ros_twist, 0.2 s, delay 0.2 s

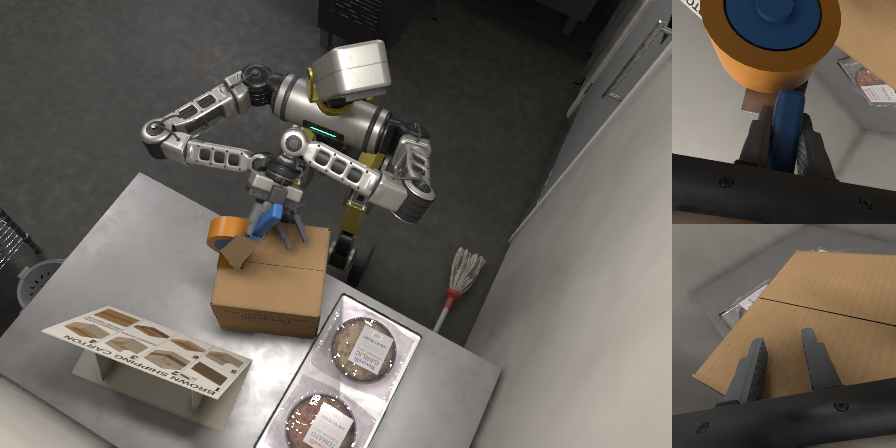R 406 56 223, 58 70 -42, 77 -63 0, 33. L 495 1 405, 82 -4 -57, -26 86 -44, 22. Base. Camera 957 289 1562, -43 -11 -90, -38 92 7

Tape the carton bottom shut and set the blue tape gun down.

right_twist: {linear: {x: 0.002, y: 0.002, z: -0.018}, angular: {x: 0.00, y: 0.00, z: 0.00}}
right_gripper: {position: 0.033}
left_twist: {linear: {x: -0.048, y: 0.170, z: -0.036}, angular: {x: -0.38, y: -0.12, z: -0.01}}
left_gripper: {position: 0.012}
cmd_vel: {linear: {x: 0.000, y: 0.000}, angular: {z: 0.00}}
